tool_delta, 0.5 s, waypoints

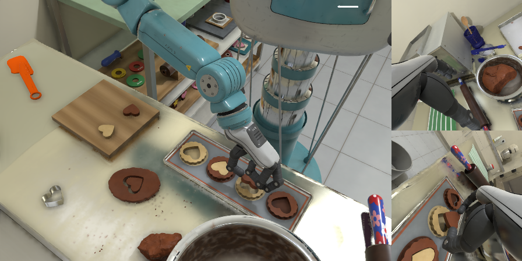R 124 608 396, -12 97 -21, 79 -3 -61, 20, tips 17 22 106, 17 71 108, 6 44 63. L 224 232 295, 0 100 0, 21 0 98, 96, tips 15 12 123, 21 -106 124, 4 -106 125. Base. Camera 640, 2 75 66, 100 -3 0

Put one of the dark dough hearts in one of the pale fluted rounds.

R503499512496497502485t500505498i501494498m500500500 L500500500
